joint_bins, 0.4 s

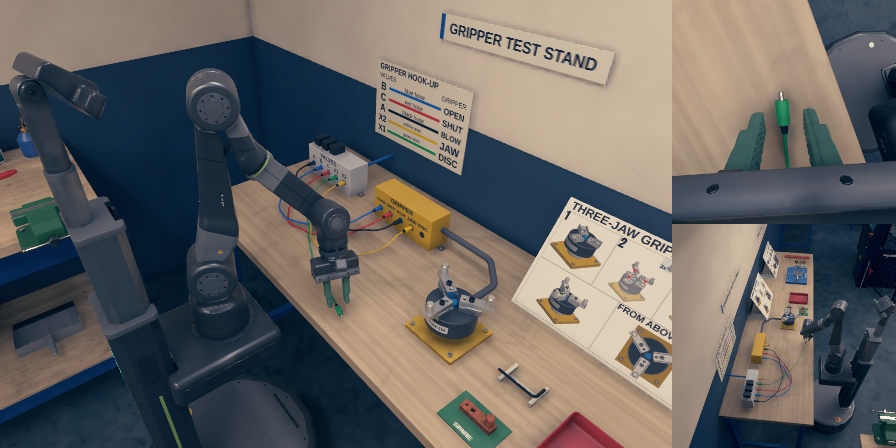R joints 22 16 122 -18 43 100, 293 -209 905, -7 -20 -98, -95 31 0, 34. Torso joints 405. Base. Camera -210 -913 1764, 47 66 -59, 81 -59 -2

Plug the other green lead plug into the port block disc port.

130 136 131 124 117 131 68 128 128 128 128
